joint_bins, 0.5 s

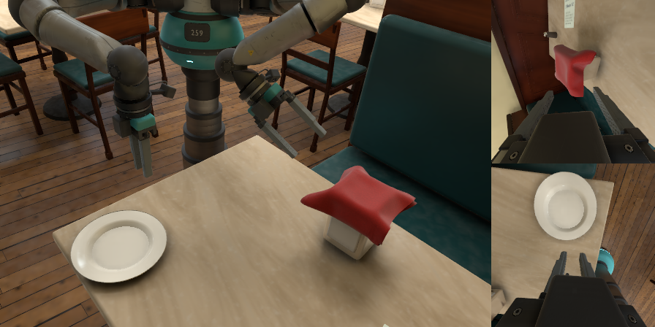R joints 94 28 -101 92 -87 80 -72, 436 -67 916, 1 0 -100, -70 -71 0, 25. L joints 113 34 -133 127 66 -105 68, 374 276 966, 32 75 -58, -22 -54 -81, 80. Torso joints 232. Camera 1052 160 1429, -79 -1 -62, -5 100 5

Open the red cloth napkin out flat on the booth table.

128 128 128 128 128 128 128 79 77 98 88 80 83 110 157 255 128
